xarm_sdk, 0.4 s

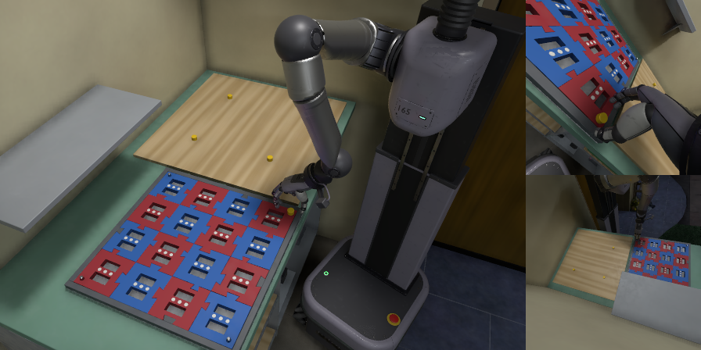R 332 -157 862, 0 0 -100, 31 -95 0, 50, tips 12 10 105, 20 74 105, 5 71 105, -8 33 56. Base. Camera 926 250 1655, -55 -47 -69, -65 76 0
arm.set_servo_cartesian([331.9, -157.1, 862.3, -179.9, 0.0, 18.0])
arm.set_gripper_position(525)
arm.move_thumb(12.5, 10.1, 104.7)
arm.move_index(19.5, 73.6, 105.1)
arm.move_middle(5.3, 71.5, 105.3)
arm.move_ring(-8.2, 33.5, 55.9)
base.move(0.0, 0.0, 0.0)

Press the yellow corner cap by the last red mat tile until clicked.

arm.set_servo_cartesian([331.6, -156.9, 852.0, -179.9, 0.0, 18.0])
arm.set_gripper_position(315)
arm.move_thumb(12.5, 18.5, 104.7)
arm.move_index(19.5, 59.5, 105.3)
arm.move_middle(5.3, 59.8, 105.3)
arm.move_ring(-8.3, 33.7, 56.2)
base.move(0.2, 0.0, 0.0)
